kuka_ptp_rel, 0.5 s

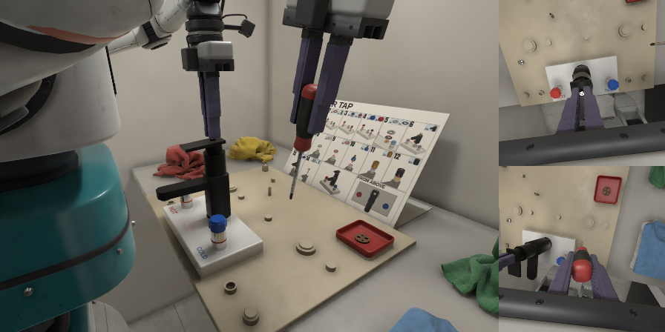R joints 115 42 -90 109 -63 88 -111, 395 -112 303, 0 21 -98, 0 -98 -21, 29. L joints 105 34 -83 121 109 -96 89, 332 100 252, 0 0 -100, 0 -100 0, 8. Torso joints 354. Base. Camera 117 -397 382, 49 79 -36, 85 -53 -2

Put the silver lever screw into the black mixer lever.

R: GRIP(0.3)
L: GRIP(24.3)
